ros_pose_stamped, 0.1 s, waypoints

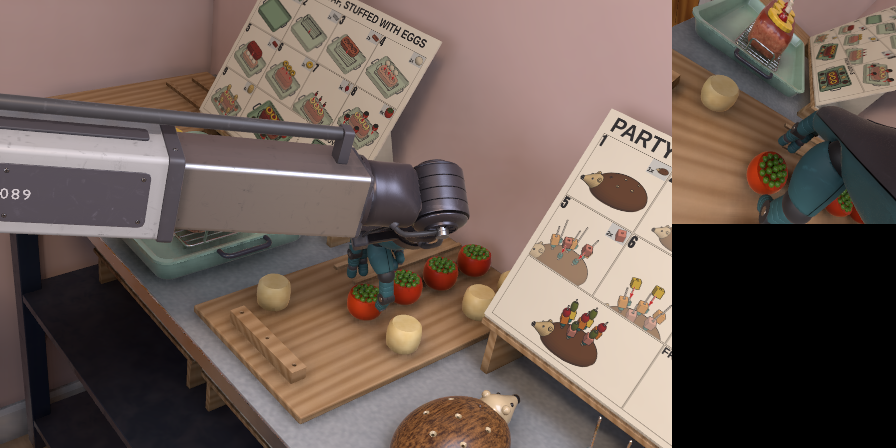R 698 -63 61, 5 -1 -100, 17 99 0, 63, tips 15 8 122, 24 87 123, 6 86 123, -9 31 78, -19 32 70. Base. Camera 82 -802 731, 51 69 -52, 84 -53 12
pose: {position: {x: 0.6979, y: -0.0632, z: 0.0613}, orientation: {x: 0.086, y: 0.996, z: -0.001, w: 0.026}}
gripper: {position: 0.0631}
thumb: {thumb_x: 0.0153, thumb_y: 0.0084, thumb_z: 0.1216}
index: {index_x: 0.0238, index_y: 0.0867, index_z: 0.1232}
middle: {middle_x: 0.0063, middle_y: 0.0863, middle_z: 0.1228}
ring: {ring_x: -0.0090, ring_y: 0.0314, ring_z: 0.0780}
little: {little_x: -0.0185, little_y: 0.0319, little_z: 0.0700}
base: {forward: 0.0000, left: 0.0000, turn_left: 0.000}

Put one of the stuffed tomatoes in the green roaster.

pose: {position: {x: 0.6974, y: -0.0640, z: 0.0403}, orientation: {x: 0.087, y: 0.996, z: -0.002, w: 0.027}}
gripper: {position: 0.0633}
thumb: {thumb_x: 0.0151, thumb_y: 0.0085, thumb_z: 0.1224}
index: {index_x: 0.0238, index_y: 0.0873, index_z: 0.1228}
middle: {middle_x: 0.0063, middle_y: 0.0850, middle_z: 0.1221}
ring: {ring_x: -0.0091, ring_y: 0.0314, ring_z: 0.0773}
little: {little_x: -0.0183, little_y: 0.0322, little_z: 0.0710}
base: {forward: 0.0000, left: 0.0003, turn_left: 0.000}
